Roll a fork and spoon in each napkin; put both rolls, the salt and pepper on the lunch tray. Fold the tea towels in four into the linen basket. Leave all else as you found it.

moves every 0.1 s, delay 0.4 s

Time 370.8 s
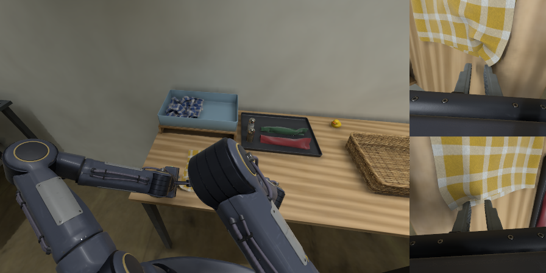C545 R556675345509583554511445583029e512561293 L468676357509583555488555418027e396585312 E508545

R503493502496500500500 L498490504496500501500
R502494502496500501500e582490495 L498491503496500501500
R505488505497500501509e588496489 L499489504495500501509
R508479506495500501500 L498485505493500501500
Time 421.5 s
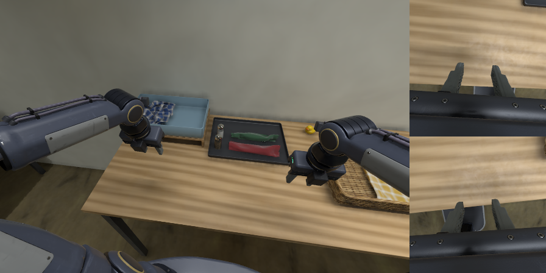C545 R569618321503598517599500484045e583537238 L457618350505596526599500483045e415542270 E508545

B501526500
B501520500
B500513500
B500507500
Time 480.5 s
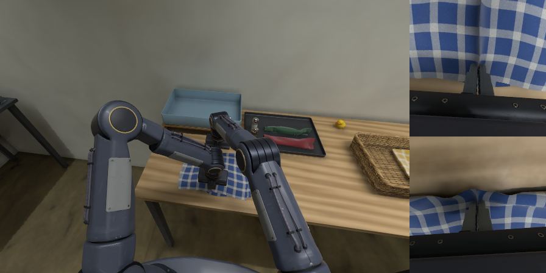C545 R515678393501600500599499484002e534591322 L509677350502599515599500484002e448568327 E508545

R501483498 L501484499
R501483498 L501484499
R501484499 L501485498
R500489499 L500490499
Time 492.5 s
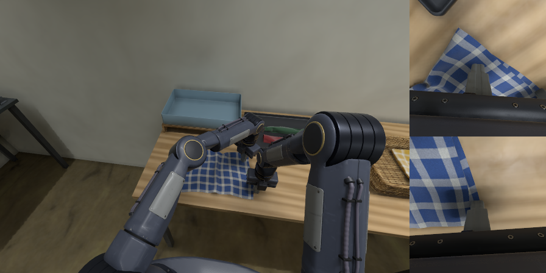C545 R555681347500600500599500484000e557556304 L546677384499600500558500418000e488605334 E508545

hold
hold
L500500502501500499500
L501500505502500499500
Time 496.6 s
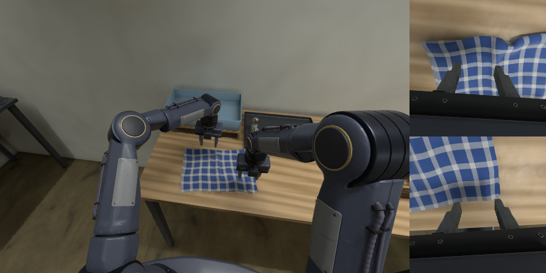C545 R543659350502599510599499489055e552545289 L505658393501600505599500483055e450583335 E508545

R475514502499497500507 L510514503499496500507
R474514501499497500500 L511514503499496500500
R474514501499497501509 L511514503499496500500
R475515501499497501500 L511514502499496500500
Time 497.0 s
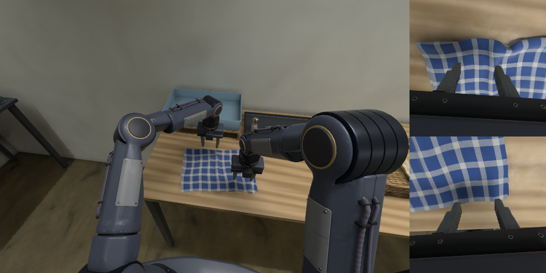C545 R537662351502600509600499491055e549546292 L507662394500600504599500487055e453585336 E508545

R475515502499497500504 L511514502499496500504
R473514502499497500500 L511515502499496500500
R476513502499498501500 L509514502499496500500
R485512501 L506512501
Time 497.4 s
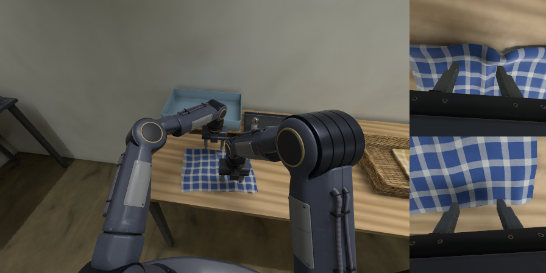C545 R525670352501600507600499496064e541552298 L512669396500600502600500493062e460592338 E508545

R496510500500499500500 L502510500
R500509500 L500509499
R501509499 L499509499
R500510499 L500510499
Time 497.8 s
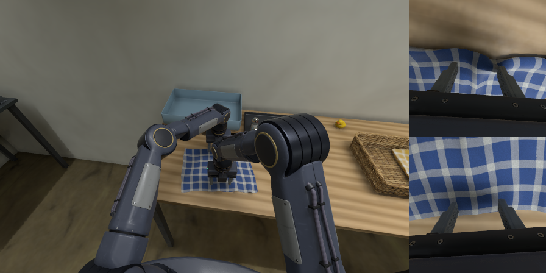C545 R515676353500600505600500499066e535558302 L516675397500600500600500499066e466598339 E508545

R500509499 L500510498
R500505499 L500506499
R501505499
hold
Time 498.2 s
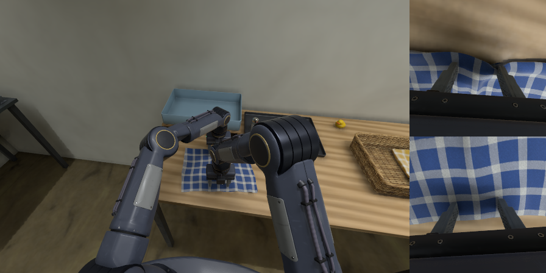C545 R515680353501600505600499499066e533560304 L516680398500600500600500498066e466600340 E508545

hold
hold
hold
R501505499500500500490 L500503499500500501490
hold
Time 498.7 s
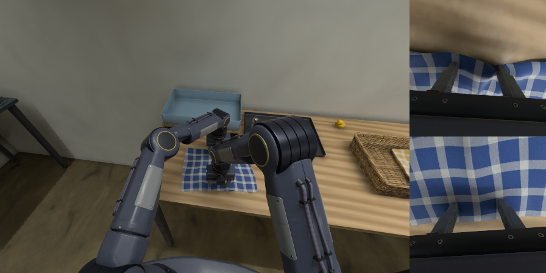C545 R515680354500600505600500499066e534560305 L516680398500600500600500498066e466601340 E508545

hold
hold
hold
hold
R501505498500500500490 L499503499500500500490
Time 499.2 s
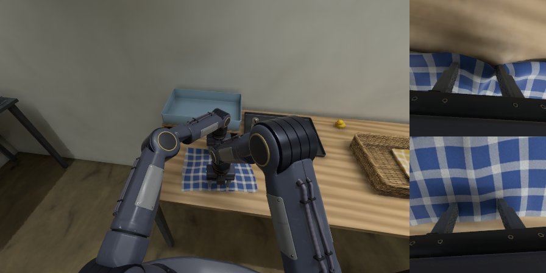C545 R515680354500600505600500499056e534561305 L516680398500600500600500498056e467601340 E508545

hold
R500505498
hold
R500505498500500499490 L499503499500500501490
hold
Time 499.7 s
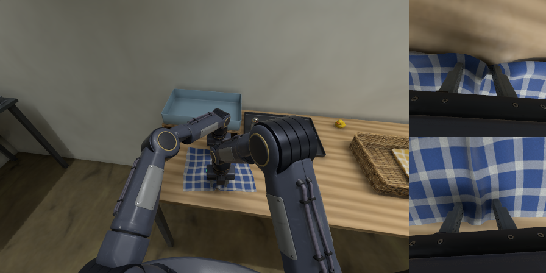C545 R515680354500600505600500499047e534561305 L516680398500600500600500498046e467601340 E508545

hold
hold
hold
hold
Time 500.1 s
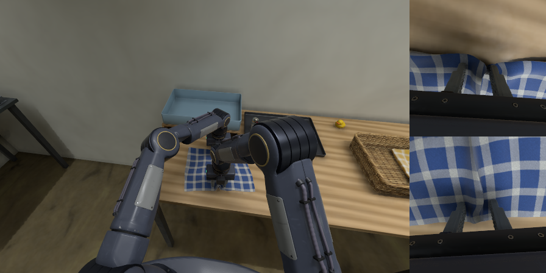C545 R515680354500600505600500499037e533561305 L516680398500600500600500498037e467601340 E508545

R501505498500500500490 L499503498500500500490
L499503498500500500490
L499503498500500501490
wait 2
L499503499
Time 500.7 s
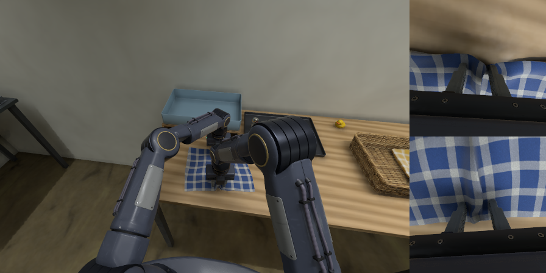C545 R515680354500600505600500499037e534561305 L516680398501600501600499498037e466601340 E508545

R501505498500500500490 L499503499499500500490
L499503499499500500490
hold
hold
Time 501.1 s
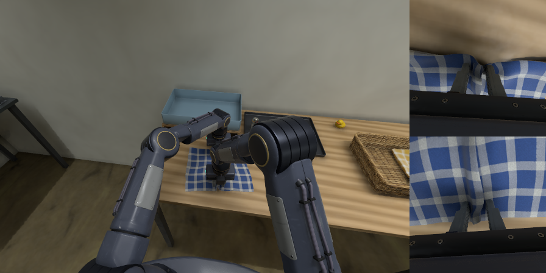C545 R515680354500600505600500499028e534561305 L516680398500600501600500498027e467601340 E508545

R501505498500500499490 L499503498500500501491
hold
hold
hold
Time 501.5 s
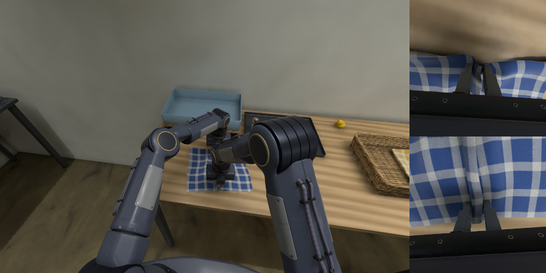C545 R515680354500600505600500499019e534561305 L516680398500600500600500498018e467601340 E508545

L499503499
hold
R501505497500500500490 L499503499500500500495
L499503499500500500495
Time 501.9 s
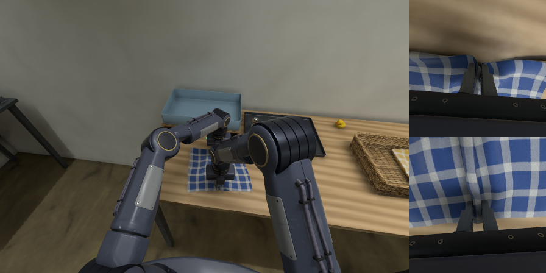C545 R515680354500600505600500499013e533561305 L516680398500600500600500498009e467601340 E508545

hold
hold
hold
R501505498499500500494 L500503499500500500490
R501505498499500500494
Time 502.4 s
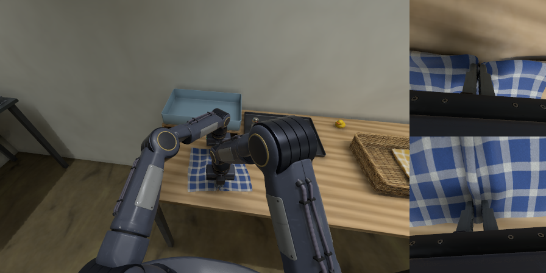C545 R515680354500600506600500499013e534560305 L516680398500600500600500498003e467601340 E508545

R501505497500500499494
R501505497500500499500
hold
hold
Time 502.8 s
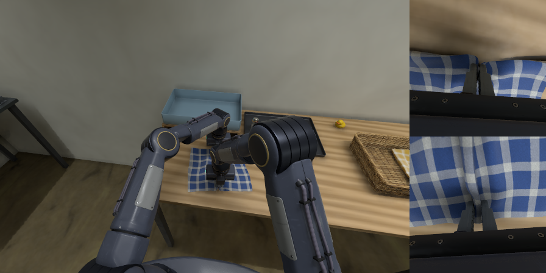C545 R515680354500600505600500499011e534561305 L516680398500600500600500498003e467601340 E508545

hold
hold
hold
R502500498 L500497499
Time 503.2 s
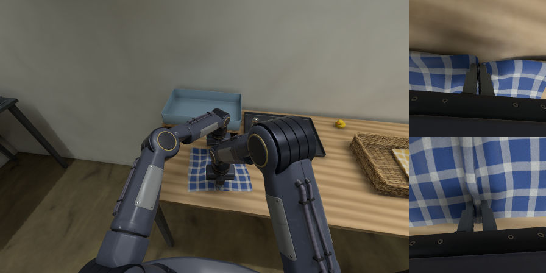C545 R515680354500600506600500499011e533560305 L516680398500600500600500498003e467601340 E508545

R502494498 L500491499
R501489498 L500487499
R500486498 L500485498
R500486498 L500485498
R500486499 L501485499
R500486499 L500486499e500498500
R500487499 L500487498e499498500
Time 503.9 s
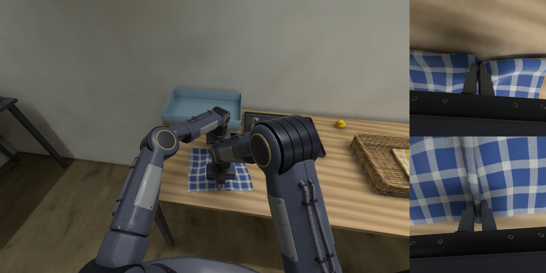C545 R515677353501600505600499499010e534558302 L516677398500600500600500498003e466598339 E508545

R500492499 L499492499
hold
hold
hold
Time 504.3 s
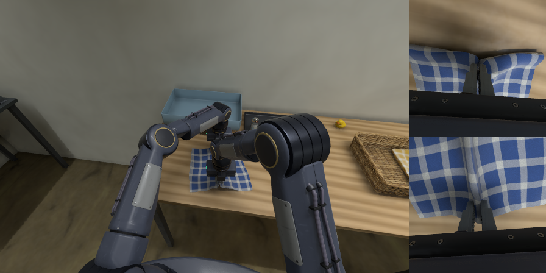C545 R515671353501600505600499499010e535555299 L516671398500600500600500498003e465596339 E508545

hold
R500490499 L500490498
R500481499501500500500 L500481498
R500477498 L500476497
R500478497501500500500 L500478497
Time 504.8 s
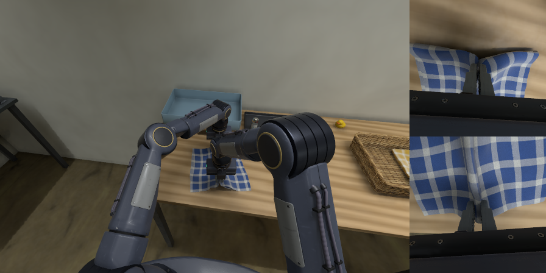C545 R515670353501600505600499499010e536555299 L516670398500600500600500498003e465596339 E508545

R499477499502500500500 L500478498
R499478499 L500478498
R500478498501500500500 L500476498
R500477498502500500500 L500477498
